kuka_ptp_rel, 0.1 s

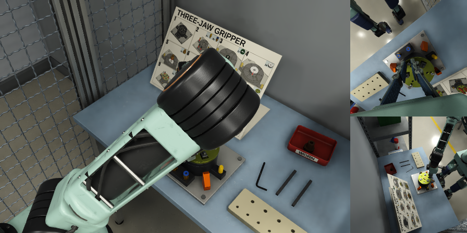R joints 51 38 67 125 -48 50 -113, 413 28 106, 0 0 -100, 35 94 0, 16. Torso joints 405. Base. Camera -28 -317 867, 50 45 -74, 67 -74 1

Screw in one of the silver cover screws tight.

PTP_REL {A1 0.06, A2 -0.02, A3 0.02, A4 0.03, A5 0.01, A6 -0.02, A7 -0.03}
GRIP(7.4)
